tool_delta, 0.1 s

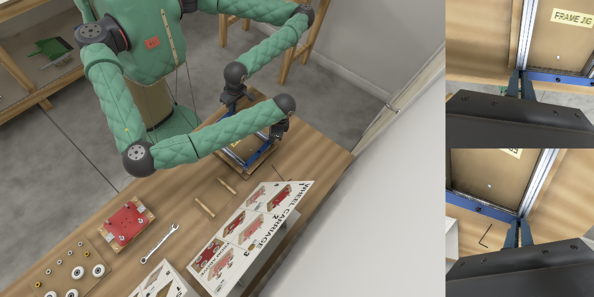R 218 905 565, 0 100 0, 14 0 99, 7. L 57 905 715, -1 100 0, -74 -1 -67, 7. Base. Camera 974, 1 87 49, 100 -2 0

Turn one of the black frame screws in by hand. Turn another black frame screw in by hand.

R500500500500500500499 L500500500501501500497
